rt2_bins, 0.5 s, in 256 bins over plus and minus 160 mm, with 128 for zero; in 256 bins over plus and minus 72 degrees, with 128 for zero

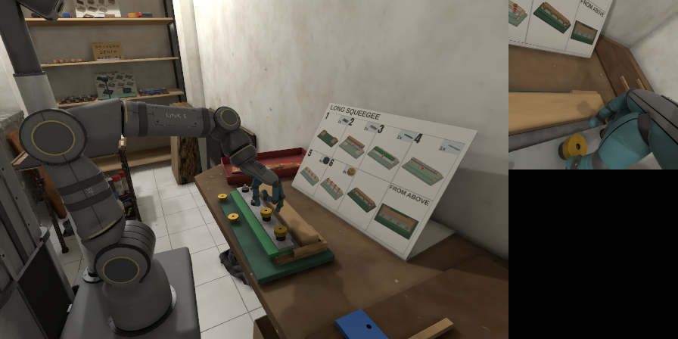R 378 18 944, -1 -2 -100, 64 -77 0, 27, tips 13 12 105, 13 67 105, 5 37 63. Base. Camera 204 -505 1280, 24 88 -40, 96 -29 -5

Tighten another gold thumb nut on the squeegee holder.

0 127 128 124 129 128 129 180 128 131 127 128 125 128 128 128 128 128 128 128
